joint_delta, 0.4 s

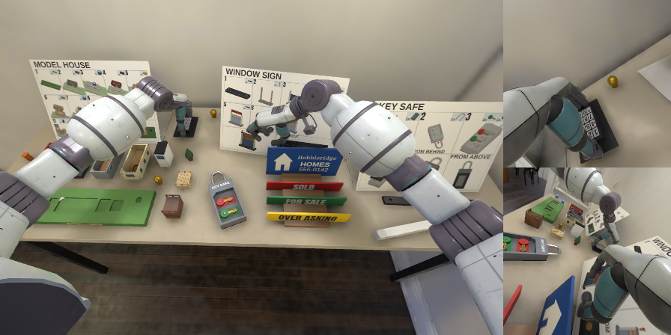R joints 69 22 -59 87 77 -64 -37, 694 100 101, 1 9 -100, 8 99 9, 18, tips 24 31 133, 25 85 135, 9 54 93. L joints 49 49 -34 85 34 -59 36, 785 460 29, 0 0 -100, -97 -23 0, 94, tips 21 2 154, 30 -110 154, 6 -116 155. Torso joints 510. Base. Head 14 54. Camera 165 18 691, 57 14 -81, 25 -97 0

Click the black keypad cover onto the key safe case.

R500500500501500500500501t500500500i500501500m500500500 L501501501502501497500479t501480502i500513500m500507500 B500500500 E500500
